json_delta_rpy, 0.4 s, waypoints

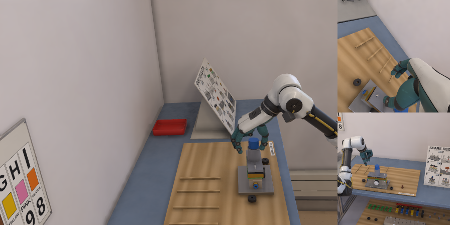R 544 -309 185, 0 -19 -98, 100 -3 1, 53, tips 15 13 124, 23 82 125, 6 82 125, -10 40 66, -22 39 59. Base. Camera 737 746 776, 4 -92 -39, -99 0 -12

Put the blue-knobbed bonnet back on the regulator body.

{"arm": {"position": {"x": -23.9, "y": -77.6, "z": 7.2}, "rotation": {"roll": 10.9, "pitch": -0.2, "yaw": -7.4}, "thumb": {"thumb_x": 0.0, "thumb_y": -1.7, "thumb_z": 0.0}, "index": {"index_x": 0.6, "index_y": -0.6, "index_z": 0.0}, "middle": {"middle_x": -0.5, "middle_y": -0.9, "middle_z": 0.0}, "ring": {"ring_x": 0.0, "ring_y": 0.1, "ring_z": 0.4}, "little": {"little_x": 0.2, "little_y": 0.0, "little_z": 0.0}}, "base": {"forward": 0.0, "left": 0.2, "turn_left": 0.0}}
